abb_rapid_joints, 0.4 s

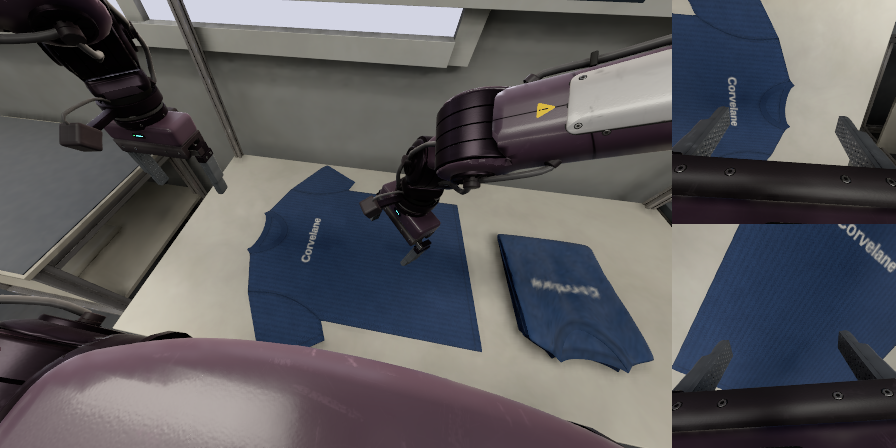R joints 143 17 -134 121 -39 29 -119, 405 -50 243, 4 11 -99, 78 62 10, 110. L joints 1 135 15 121 -74 46 134, 372 334 366, 0 0 -100, 0 100 0, 110. Torso joints 750. Base. Head 11 54. Camera 126 16 651, 58 11 -81, 19 -98 0
T_ROB_R: MoveAbsJ [143.0,17.5,-133.5,121.0,-38.5,28.5,-118.5], vmax, fine, tool0;
T_ROB_R: g_MoveTo 110.0;
T_ROB_L: MoveAbsJ [1.1,135.1,15.5,120.9,-74.4,45.6,133.5], vmax, fine, tool0;
T_ROB_L: g_MoveTo 110.0;
Set_torso [750.0];
Set_base [0.0,0.0,0.0];
Set_head [11.0,54.0];

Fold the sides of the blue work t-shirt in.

T_ROB_R: MoveAbsJ [137.8,27.1,-132.2,121.4,-45.4,22.9,-89.6], vmax, fine, tool0;
T_ROB_L: MoveAbsJ [1.1,135.0,15.4,121.0,-74.4,45.4,133.5], vmax, fine, tool0;
